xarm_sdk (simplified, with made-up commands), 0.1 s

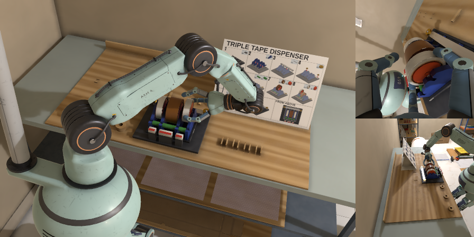R 379 -191 135, -4 94 -34, 2 -34 -94, 88, tips 0 -46 147, 51 21 146, -50 21 147. Base. Camera -612 -445 1035, 69 21 -69, 32 -95 3
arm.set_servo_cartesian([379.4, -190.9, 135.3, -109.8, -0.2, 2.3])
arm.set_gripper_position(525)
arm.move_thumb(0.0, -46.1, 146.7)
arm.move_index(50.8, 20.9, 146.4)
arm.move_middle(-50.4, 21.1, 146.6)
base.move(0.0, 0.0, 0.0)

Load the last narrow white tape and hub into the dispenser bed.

arm.set_servo_cartesian([379.4, -190.9, 133.3, -109.8, -0.2, 2.3])
arm.set_gripper_position(436)
arm.move_index(33.1, 19.2, 146.0)
arm.move_middle(-33.7, 19.2, 146.1)
